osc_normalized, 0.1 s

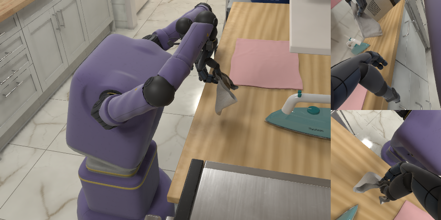R 515 -117 1077, 68 -2 -73, -73 3 -68, 0, tips 17 35 103, 26 48 105, 7 48 105. L 392 119 946, 7 8 -99, -69 73 1, 75, tips 17 5 106, 26 -86 107, 7 -86 107. Camera 656 -1144 1730, -25 76 -61, 96 27 -6

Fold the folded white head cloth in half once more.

[0.000, 0.000, 0.000, 0.000, 0.000, 0.000, 1.00, 0.000, 0.000, 0.000, 0.000, 0.000, 0.000, 0.000, 0.000, 0.000, 0.000, 0.000, 0.000, 0.000, 0.000, 0.000, -0.81, 0.000, 0.000, 0.000, 0.000, 0.000, 0.000, 0.000, 0.000, 0.000]
